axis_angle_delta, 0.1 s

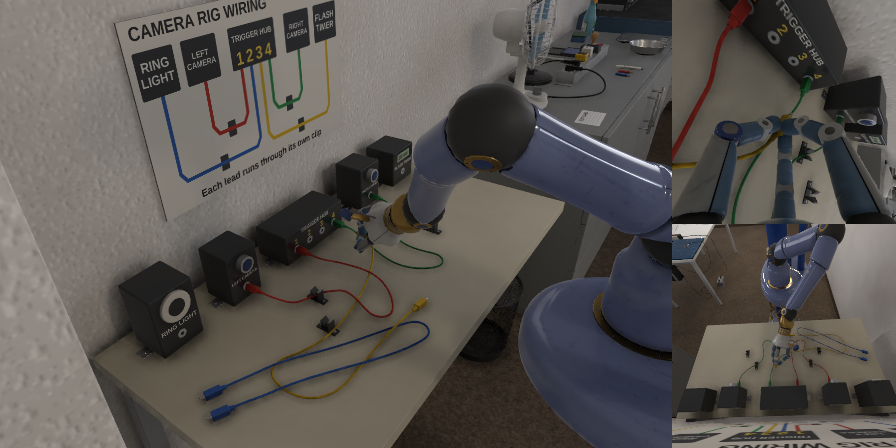R 607 -27 836, 71 -29 -65, -2 -92 39, 5, tips 0 -12 144, 5 2 141, -11 8 145. Base. Camera 72 730 1456, 53 -66 -54, -80 -60 -5

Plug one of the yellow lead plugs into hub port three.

position: 2.9 0.6 -0.3; rotation: 0.02 -0.07 1.00 14.5; gripper: 0.0; thumb: -0.1 1.3 -0.7; index: -0.1 0.0 0.0; middle: 1.2 -1.5 -1.0
base: 0.0 0.0 0.0
